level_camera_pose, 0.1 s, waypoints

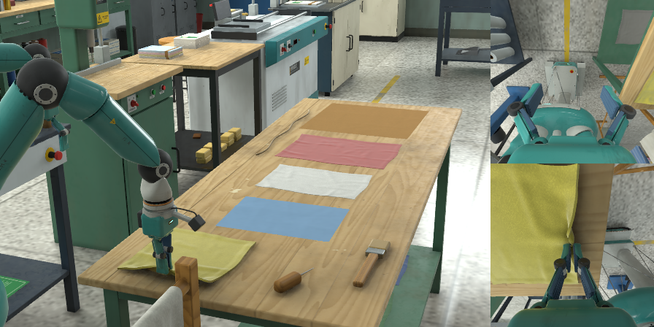R -194 702 1355, 1 100 3, -41 4 -91, 4. L -522 538 1699, 0 100 0, 93 0 -37, 96. Camera 730, -1 33 94, 100 3 0
R452675589501600503459504409004 L369634675500600500593500463096

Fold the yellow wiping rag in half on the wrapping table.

R451676588501600501459501409007
